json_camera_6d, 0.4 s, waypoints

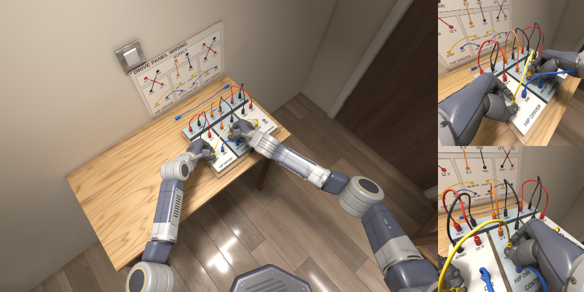R 47 -44 1028, -54 30 79, 11 -90 42, 0, tips 17 40 123, 16 60 126, 7 45 63, -10 43 56, -22 42 51. L -24 30 973, 58 28 76, 20 86 -47, 0, tips 15 -35 124, 16 -57 126, 6 -44 73, -10 -40 64, -21 -39 58. Base. Camera 957, -3 -45 -89
{"right": {"position": [0.047, -0.044, 1.028], "rotation": [-0.836, -0.310, -0.453, 0.107, -0.901, 0.420], "gripper": 0.000, "thumb": [0.017, 0.040, 0.123], "index": [0.016, 0.060, 0.126], "middle": [0.007, 0.045, 0.063], "ring": [-0.010, 0.043, 0.056], "little": [-0.022, 0.042, 0.051]}, "left": {"position": [-0.024, 0.030, 0.973], "rotation": [0.786, -0.428, -0.446, 0.203, 0.860, -0.468], "gripper": 0.000, "thumb": [0.015, -0.035, 0.124], "index": [0.016, -0.057, 0.126], "middle": [0.006, -0.044, 0.073], "ring": [-0.010, -0.040, 0.064], "little": [-0.021, -0.039, 0.058]}, "base": [0.000, 0.000, 0.000]}

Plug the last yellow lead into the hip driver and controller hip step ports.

{"right": {"position": [0.051, -0.036, 1.043], "rotation": [-0.843, -0.319, -0.434, 0.113, -0.893, 0.437], "gripper": 0.000, "thumb": [0.021, 0.077, 0.101], "index": [0.025, 0.016, 0.098], "middle": [0.006, 0.045, 0.063], "ring": [-0.010, 0.043, 0.056], "little": [-0.022, 0.042, 0.051]}, "left": {"position": [-0.024, 0.030, 0.975], "rotation": [0.785, -0.429, -0.447, 0.202, 0.860, -0.470], "gripper": 0.000, "thumb": [0.016, -0.051, 0.118], "index": [0.019, -0.041, 0.119], "middle": [0.006, -0.044, 0.067], "ring": [-0.010, -0.040, 0.059], "little": [-0.020, -0.039, 0.054]}, "base": [0.000, 0.000, 0.000]}
